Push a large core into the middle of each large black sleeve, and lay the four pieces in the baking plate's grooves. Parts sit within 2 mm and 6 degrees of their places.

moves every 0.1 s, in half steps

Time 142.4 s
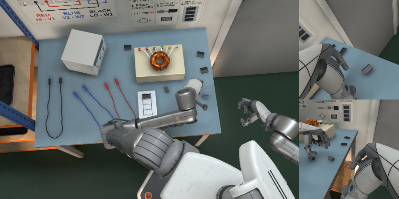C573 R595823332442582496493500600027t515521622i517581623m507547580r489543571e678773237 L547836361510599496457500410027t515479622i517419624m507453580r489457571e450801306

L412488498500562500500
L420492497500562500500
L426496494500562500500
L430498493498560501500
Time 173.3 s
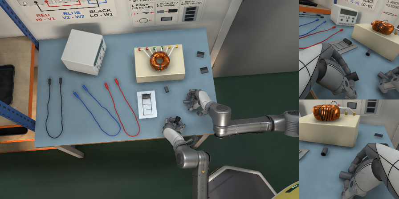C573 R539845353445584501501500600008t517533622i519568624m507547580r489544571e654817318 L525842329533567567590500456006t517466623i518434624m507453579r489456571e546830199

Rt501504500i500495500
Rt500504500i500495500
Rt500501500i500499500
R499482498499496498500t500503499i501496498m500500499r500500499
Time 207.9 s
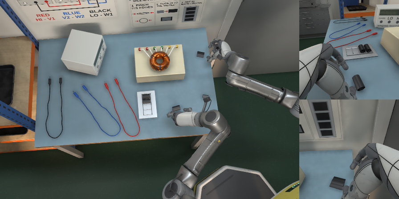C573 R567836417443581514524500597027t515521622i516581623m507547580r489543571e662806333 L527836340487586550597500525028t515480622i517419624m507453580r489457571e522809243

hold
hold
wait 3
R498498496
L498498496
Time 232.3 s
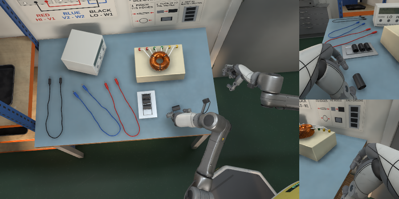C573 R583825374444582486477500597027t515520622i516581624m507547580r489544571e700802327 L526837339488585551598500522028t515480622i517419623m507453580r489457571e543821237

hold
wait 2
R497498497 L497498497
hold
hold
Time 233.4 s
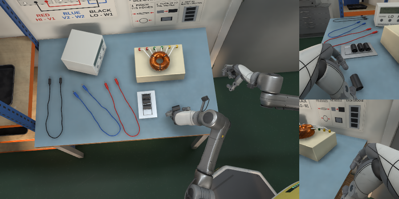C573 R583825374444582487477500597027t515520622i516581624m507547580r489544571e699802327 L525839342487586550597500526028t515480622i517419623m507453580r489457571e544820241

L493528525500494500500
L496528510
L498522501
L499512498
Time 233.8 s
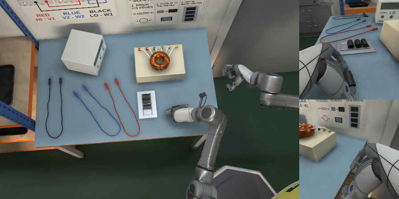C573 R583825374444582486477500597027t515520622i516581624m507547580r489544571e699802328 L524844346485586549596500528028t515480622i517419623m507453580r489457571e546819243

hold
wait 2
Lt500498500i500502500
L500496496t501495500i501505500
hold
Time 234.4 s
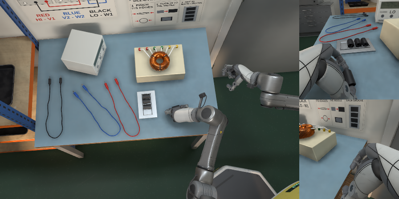C573 R583825374444582486477500597027t515520622i516581624m507547580r489544571e699802327 L524845346485586549596500528025t515478622i517421623m507453580r489457571e546819243

Lt501496500i501505500
Lt501496500i500505500
L497496499t501496500
L490474496t500498499i500502499m500500499e484494504
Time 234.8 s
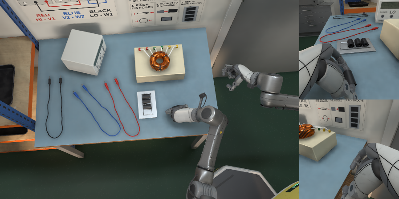C573 R583825374444582486477500597027t515520622i516581624m507547580r489544571e699802327 L524845346485586549596500528017t516473622i517426624m507453580r489457571e546819243

L477454492500504500500t500496499i501504498m500500497r500500497e473492503
L449454482500508500500t500494499i501506498m500500496e455494486
L420468475500512500500t500496499i501504499r500500497e439494469
L403482471500516500500t500497500m500500497r500500497e430494458
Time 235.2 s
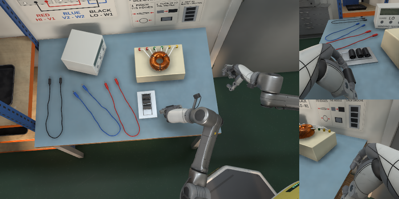C573 R583825374444582486477500597027t515520622i516581624m507547580r489544571e699802328 L517837344487586550597500525012t516469621i518430622m507453577r489457568e537818240

L401490470500516500500i500501500m500500497r500500497e430492453
R501498497 L410498473500516500500t500499500m500500497r500499497
L423502476502514499500i500501501
L439504480502510499500m499500500r500499500
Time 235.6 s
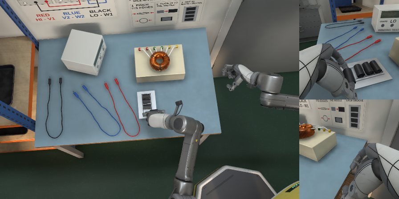C573 R583825374445582486477500597027t515520622i516581624m507547580r489544571e700802327 L496836339494586551599500512012t516469622i518430623m507453573r489456564e525817231

L457504486501506502500t500500501i500501500m500500502r500500502
L477502492m500500503r500500503
Lm500500503
L501498497r500501502
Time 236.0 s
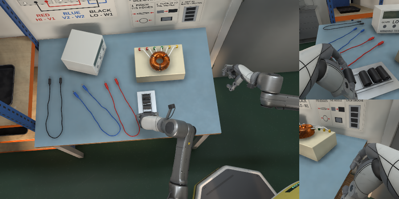C573 R583825374445582486477500597027t515520622i516581624m507547580r489544571e700802327 L490837337495586551600500509012t516470623i518430623m507453576r489456567e522816228

Lm500500502r500501502
hold
Li500500501m500500502
L500500504t500500499r500500501
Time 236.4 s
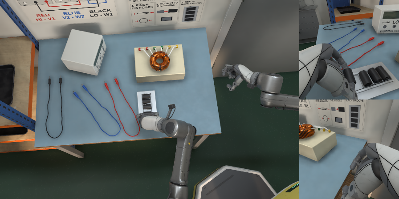C573 R583825374444582486477500597027t515520622i516581624m507547580r489544571e700802327 L490837337495586551600501509012t516470623i518430623m507453578r489457569e522816228

L500506515
L502512521t500499500i500501500
L501520519500498500500e501494519
L500522511
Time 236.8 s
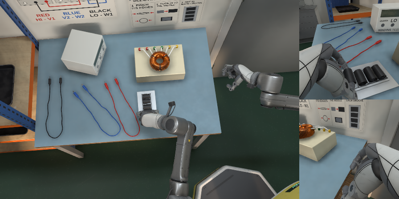C573 R583825374445582486477500597027t515520622i516581624m507547580r489544571e700802327 L490839340495586551600500509012t516470622i518429624m507453578r489457570e523816231

L499520503
L501514497
hold
hold
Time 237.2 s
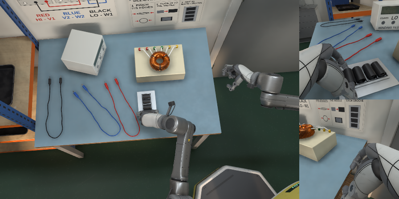C573 R583825374444582487477500597027t515520622i516581624m507547580r489544571e700802327 L490843341494586551599501510011t517469622i518429624m507453578r489457570e523816231

hold
hold
Lm500500501
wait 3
L501500497
L501498497i500501500
L499496498i500499500
Lt500501500
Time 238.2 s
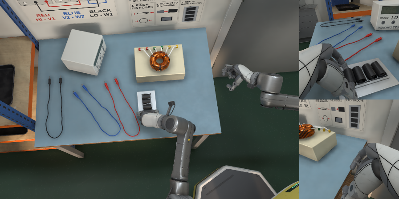C573 R583825374444582486477500597027t515520622i516581624m507547580r489544571e700802327 L490843342494586551599500510012t516469622i518428624m507453579r489457570e523816231

L501492497t500502500i500499500
L500488496t500502500i500498500
L500474489t499505500i499495500
L500464478t499509499i499493499r500500501
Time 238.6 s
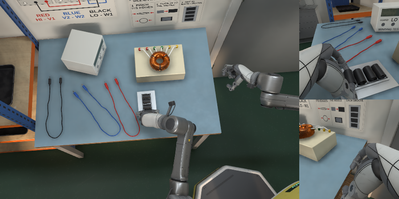C573 R583825374444582486477500597027t515520622i516581624m507547580r489544571e700802327 L490839340494586551599500510018t516473622i517424624m507453579r489457570e523816231

L499466468500502500500t498512499i499493499
L500476463t499506500m500500501r500500501
L500486474
hold
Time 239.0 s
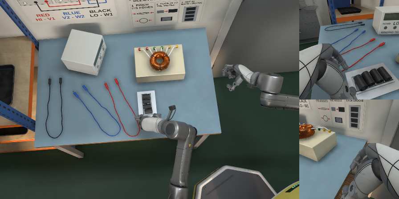C573 R583825374444582486477500597027t515520622i516581624m507547580r489544571e700802327 L490835335495586551600500509028t515481622i517419624m507453580r489457571e522817226

Lt500499500
hold
L500498500501500497500
L500502515502494495500e500492522
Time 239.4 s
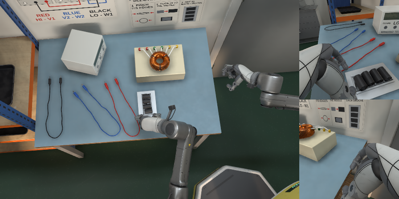C573 R583825374444582486477500597027t515520622i516581624m507547580r489544571e700802327 L490835335496586551600499510028t515480622i517419624m507453580r489457571e522817226

L502508530503488492500
L502518536501486491500
L502524530501488491500
L500524515
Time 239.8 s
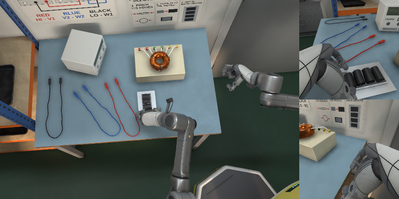C573 R583825374444582486477500597027t515520622i516581624m507547580r489544571e700802327 L491840342496586552598493518028t515480622i517419624m507453580r489457571e524815234

L501522502
L500514496
hold
L499498498
hold
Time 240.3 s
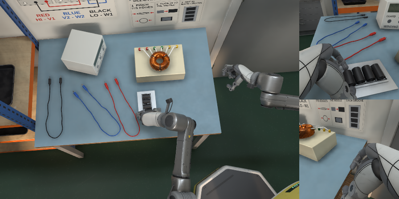C573 R583825374444582486477500597027t515520622i516581624m507547580r489544571e700802327 L491842342496585552598493518028t515480622i517419624m507453580r489457571e526816235

Lt500499500i500502500
L499498498501500502500t501496500i501505500
L499496498500500504500
Lt500496500i500504500
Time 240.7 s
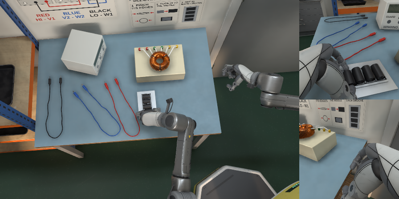C573 R583825374444582486477500597027t515520622i516581624m507547580r489544571e700802327 L491842342496585552598494518024t515478622i517422624m507453580r489457571e526816235

Lt500499500
Lt500498500i500503499m500500497r500500498
Li500501500m500499500r500500501
L501496497t500498500i500503499m500500499r500500499
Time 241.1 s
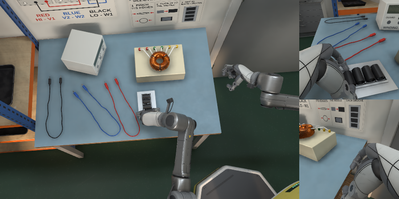C573 R583825374444582486477500597027t515520622i516581624m507547580r489544571e700802327 L491842342495586551598495518020t515475622i517425623m507453579r489457570e526816235

L500496496499504503500t500498500m500500498r500500498
L498496494499512509500t500498500m500500497r500500497
L492498492499518513500m500500497r500499497
L495502493499514509500i500501500
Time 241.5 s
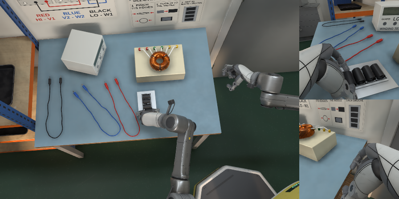C573 R583825374444582486477500597027t515520622i516581624m507547580r489544571e700802327 L490842342494586551599501511018t516474622i518427623m507453576r489456568e524816232

L496502495r500499500
Lm500500501r500500501
L501500497m500500502r500501502
hold
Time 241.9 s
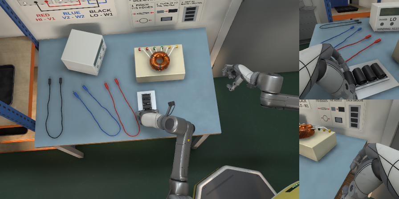C573 R583825374445582486477500597027t515520622i516581624m507547580r489544571e700802327 L490842342494586551600502509018t516474622i518427623m507453576r489456568e523816231

Lt499500500
L499498498m500500501r500500501
L497498497500502500500
L495498498499502503500i500500501m500500501
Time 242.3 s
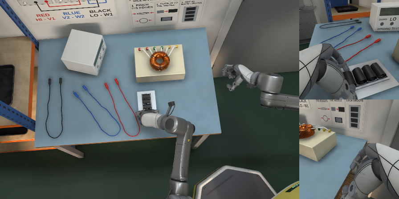C573 R583825374444582486477500597027t515520622i516581624m507547580r489544571e700802327 L490842342494586551600502508018t516474622i518427623m507453578r489456569e523816231

L496500495499500509500r500500501
L500500496499500513500m500500501e494498500
L501502497
L499500498500500504500t500499500i500501499
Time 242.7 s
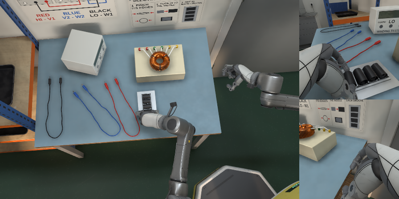C573 R583825374444582486477500597027t515520622i516581624m507547580r489544571e700802327 L489842341489585551599509508018t516474622i517426624m507453579r489456570e522816230

hold
hold
L499500498t500499500
L499498498t500501500i500499500
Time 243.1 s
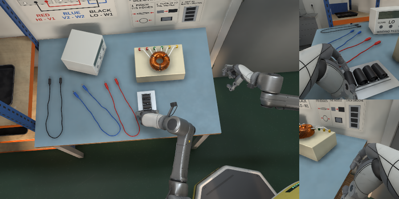C573 R583825374444582486477500597027t515520622i516581624m507547580r489544571e700802327 L489842341488585551599509508018t516474622i518427623m507453579r489456570e522816230

Lt499504500i499495500m500500501r500500501
L499496498t499505500i499493500
L501494497t499505500i499494500m500500501
L500488496t499504500
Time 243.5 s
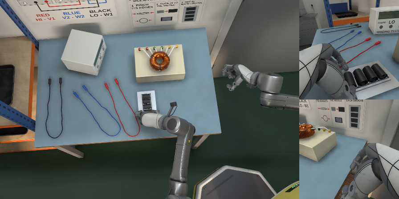C573 R583825374444582486477500597027t515520622i516581624m507547580r489544571e700802327 L489842341488585551599509508026t515478622i517420623m507453580r489456571e522816230

L502476488498500496500t500502500
L503464481496500491500
L505466472493498488500
L505476465490498487500
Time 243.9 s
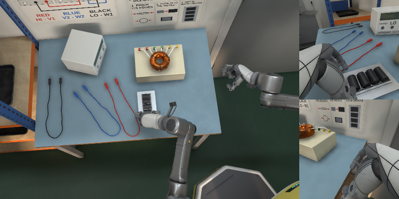C573 R583825374444582486477500597027t515520622i516581624m507547580r489544571e700802327 L490836338492587548600504508028t515480622i517419623m507453580r489456571e521815230

L504490474493500490500
L502496488496500495500
hold
hold
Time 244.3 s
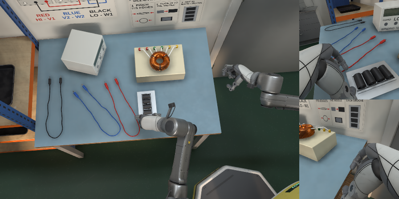C573 R583825374445582486477500597027t515520622i516581624m507547580r489544571e700802327 L490835335496589545600500508028t515480622i517419623m507453580r489456571e521815229

L499502518496500500500
L498506538493500499500e497478549
L499506550490500498500
L498508551488500498500
